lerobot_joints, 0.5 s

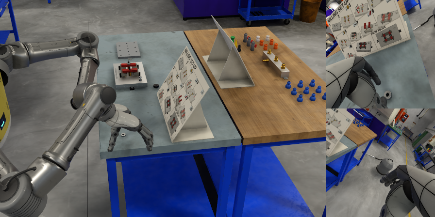R joints 56 74 -25 111 -109 91 -138, 580 -302 260, 0 0 -100, 100 0 0, 104, tips 9 -10 133, 25 112 135, 7 113 135, -11 113 131. L joints 79 44 -94 126 45 -98 133, 576 101 35, 1 1 -100, -87 -50 -1, 17, tips 16 -28 122, 17 -74 124, 7 -47 80, -11 -43 71. Torso joints 703. Base. Camera 530 -1290 1035, 13 83 -54, 99 -16 0
{"right_j1.pos": 56.3, "right_j2.pos": 74.0, "right_j3.pos": -24.6, "right_j4.pos": 110.6, "right_j5.pos": -108.9, "right_j6.pos": 90.7, "right_j7.pos": -137.8, "right_grip.pos": 100, "right_thumb_x.pos": 8.8, "right_thumb_y.pos": -9.9, "right_thumb_z.pos": 133.1, "right_index_x.pos": 24.9, "right_index_y.pos": 112.2, "right_index_z.pos": 134.9, "right_middle_x.pos": 6.5, "right_middle_y.pos": 112.7, "right_middle_z.pos": 135.3, "right_ring_x.pos": -11.4, "right_ring_y.pos": 113.1, "right_ring_z.pos": 131.3, "left_j1.pos": 78.8, "left_j2.pos": 43.7, "left_j3.pos": -93.8, "left_j4.pos": 126.3, "left_j5.pos": 45.4, "left_j6.pos": -97.8, "left_j7.pos": 133.4, "left_grip.pos": 16, "left_thumb_x.pos": 15.9, "left_thumb_y.pos": -27.5, "left_thumb_z.pos": 122.2, "left_index_x.pos": 17.3, "left_index_y.pos": -74.3, "left_index_z.pos": 124.1, "left_middle_x.pos": 7.0, "left_middle_y.pos": -46.7, "left_middle_z.pos": 79.7, "left_ring_x.pos": -11.2, "left_ring_y.pos": -43.4, "left_ring_z.pos": 71.4, "t1.pos": 702.7, "forward.pos": 0.0, "left.pos": 0.0, "turn_left.pos": 0.0}

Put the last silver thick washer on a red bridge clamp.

{"right_j1.pos": 56.7, "right_j2.pos": 74.1, "right_j3.pos": -24.6, "right_j4.pos": 110.5, "right_j5.pos": -108.7, "right_j6.pos": 90.9, "right_j7.pos": -137.8, "right_grip.pos": 100, "right_thumb_x.pos": 8.8, "right_thumb_y.pos": -9.9, "right_thumb_z.pos": 133.1, "right_index_x.pos": 24.9, "right_index_y.pos": 112.2, "right_index_z.pos": 134.9, "right_middle_x.pos": 6.5, "right_middle_y.pos": 112.7, "right_middle_z.pos": 135.4, "right_ring_x.pos": -11.4, "right_ring_y.pos": 113.0, "right_ring_z.pos": 131.4, "left_j1.pos": 77.4, "left_j2.pos": 42.7, "left_j3.pos": -96.3, "left_j4.pos": 124.8, "left_j5.pos": 42.9, "left_j6.pos": -96.3, "left_j7.pos": 134.4, "left_grip.pos": 16, "left_thumb_x.pos": 16.0, "left_thumb_y.pos": -27.2, "left_thumb_z.pos": 122.2, "left_index_x.pos": 17.4, "left_index_y.pos": -73.7, "left_index_z.pos": 124.1, "left_middle_x.pos": 7.0, "left_middle_y.pos": -46.7, "left_middle_z.pos": 79.2, "left_ring_x.pos": -11.2, "left_ring_y.pos": -43.4, "left_ring_z.pos": 71.5, "t1.pos": 700.1, "forward.pos": 0.0, "left.pos": -0.1, "turn_left.pos": 0.0}
